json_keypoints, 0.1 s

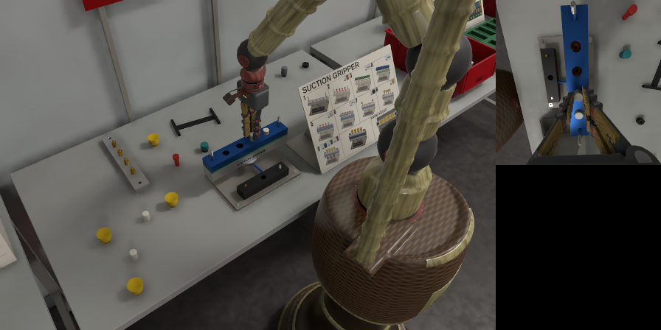R 477 57 154, 1 -1 -100, 99 -13 1, 18. Base. Camera -210 732 1018, 50 -47 -72, -69 -72 -1
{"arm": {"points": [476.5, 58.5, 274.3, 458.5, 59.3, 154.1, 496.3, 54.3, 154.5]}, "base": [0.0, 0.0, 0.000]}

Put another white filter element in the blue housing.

{"arm": {"points": [476.3, 58.5, 268.7, 460.9, 59.0, 148.6, 494.0, 54.6, 148.9]}, "base": [0.1, 0.1, 0.000]}
